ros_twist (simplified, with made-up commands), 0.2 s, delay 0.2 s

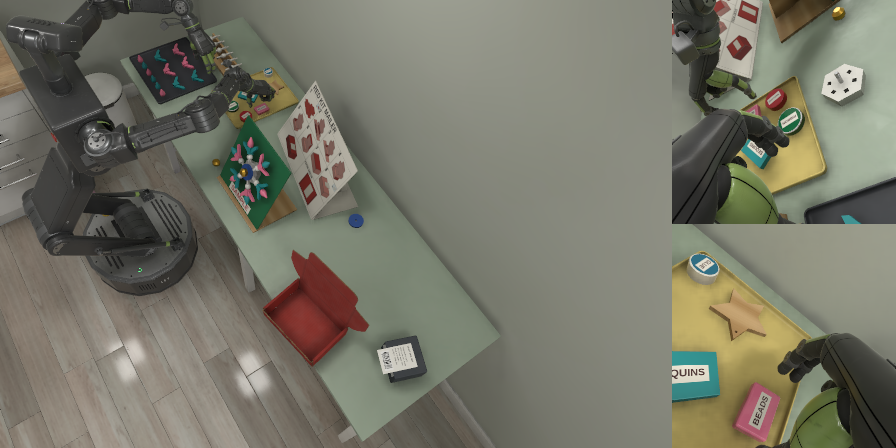R 664 -106 915, -1 0 -100, 100 -1 -1, 70, tips 15 4 124, 23 89 125, 6 89 125, -10 40 66, -22 39 60. L 544 126 979, 0 0 -100, -12 99 0, 77, tips 15 -2 125, 24 -94 126, 6 -92 125, -10 -40 66, -21 -39 59. Base. Camera -3 -1313 2444, 34 33 -88, 81 -58 10

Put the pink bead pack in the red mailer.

right_twist: {linear: {x: 0.000, y: 0.006, z: -0.027}, angular: {x: 0.00, y: 0.00, z: 0.00}}
right_gripper: {position: 0.068}
right_thumb: {thumb_x: 0.000, thumb_y: 0.008, thumb_z: 0.000}
right_index: {index_x: 0.000, index_y: 0.000, index_z: 0.000}
right_middle: {middle_x: 0.000, middle_y: 0.000, middle_z: 0.000}
right_ring: {ring_x: 0.000, ring_y: 0.000, ring_z: 0.000}
right_little: {little_x: 0.000, little_y: 0.000, little_z: 0.000}
left_twist: {linear: {x: 0.000, y: 0.000, z: 0.000}, angular: {x: 0.00, y: 0.00, z: 0.00}}
left_gripper: {position: 0.077}
left_thumb: {thumb_x: 0.000, thumb_y: 0.000, thumb_z: 0.000}
left_index: {index_x: 0.000, index_y: 0.022, index_z: 0.000}
left_middle: {middle_x: 0.000, middle_y: 0.000, middle_z: 0.000}
left_ring: {ring_x: 0.000, ring_y: 0.000, ring_z: 0.005}
left_little: {little_x: 0.000, little_y: 0.000, little_z: 0.000}
cmd_vel: {linear: {x: 0.000, y: 0.000}, angular: {z: 0.00}}
